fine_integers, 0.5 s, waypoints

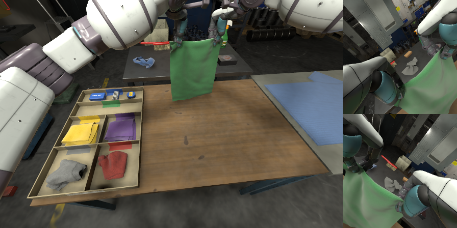R 855 -283 1151, 12 0 -99, 98 17 12, 1, tips 22 49 152, 29 71 154, 6 70 153. L 855 -109 1153, 12 0 -99, -98 18 -12, 3, tips 23 -48 151, 29 -73 154, 5 -72 153. Base. Head -6 50. Camera 204 -8 1409, 63 -6 -77, -10 -100 0
85451,-28319,115149,19591,23307,1257,83,2159,4944,15170,2950,7142,15421,593,6993,15348,85513,-10919,115344,-19553,23395,-1244,338,2310,-4849,15135,2888,-7296,15425,524,-7157,15310,0,0,0,-991,8808

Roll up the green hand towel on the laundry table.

89653,-28517,119104,19481,23209,1379,11,2430,7274,14208,2934,5451,14756,653,6353,15088,89662,-11091,119249,-19444,23248,-1409,0,2422,-7015,14244,2888,-5475,14713,623,-6535,15010,7,4,0,-991,8803
